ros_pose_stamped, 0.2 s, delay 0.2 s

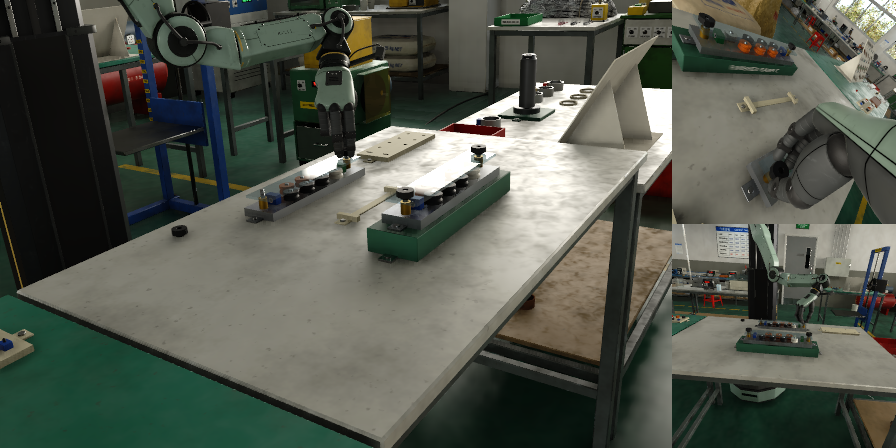R 370 396 63, 0 0 -100, 58 -81 0, 23, tips 18 33 149, 31 75 150, 8 75 150, -14 52 67. Base. Camera 1269 -639 435, -63 69 -37, 75 65 -6
pose: {position: {x: 0.3699, y: 0.3963, z: 0.0628}, orientation: {x: -0.952, y: -0.307, z: -0.001, w: 0.001}}
gripper: {position: 0.0226}
thumb: {thumb_x: 0.0185, thumb_y: 0.0334, thumb_z: 0.1492}
index: {index_x: 0.0311, index_y: 0.0752, index_z: 0.1497}
middle: {middle_x: 0.0081, middle_y: 0.0751, middle_z: 0.1502}
ring: {ring_x: -0.0142, ring_y: 0.0520, ring_z: 0.0673}
base: {forward: 0.0000, left: 0.0000, turn_left: 0.000}

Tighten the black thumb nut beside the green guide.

pose: {position: {x: 0.3698, y: 0.3964, z: 0.0621}, orientation: {x: -0.952, y: -0.307, z: 0.000, w: 0.001}}
gripper: {position: 0.0407}
thumb: {thumb_x: 0.0192, thumb_y: 0.0266, thumb_z: 0.1490}
index: {index_x: 0.0311, index_y: 0.0842, index_z: 0.1497}
middle: {middle_x: 0.0081, middle_y: 0.0861, middle_z: 0.1492}
ring: {ring_x: -0.0132, ring_y: 0.0497, ring_z: 0.0767}
base: {forward: 0.0001, left: 0.0000, turn_left: 0.000}
